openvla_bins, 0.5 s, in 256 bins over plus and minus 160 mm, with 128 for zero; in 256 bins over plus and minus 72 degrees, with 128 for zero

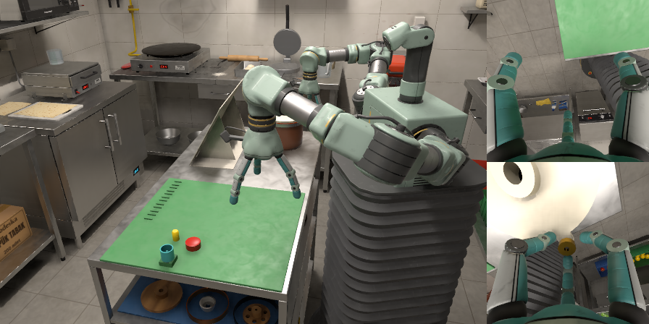R 287 -223 1747, 3 89 46, 96 -16 25, 44, tips 0 -30 147, 26 15 146, -26 15 147. L 45 57 919, 3 89 46, -12 -46 88, 142, tips 0 82 147, 71 -41 147, -71 -41 147. Base. Camera 779, -3 -89 -46

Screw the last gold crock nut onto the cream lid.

128 129 127 125 34 79 78 128 128 128 128 128 128 128 128 128 128 128 128 128 128 128 255 128 128 128 128 128 128 128 128 128 128 128 128
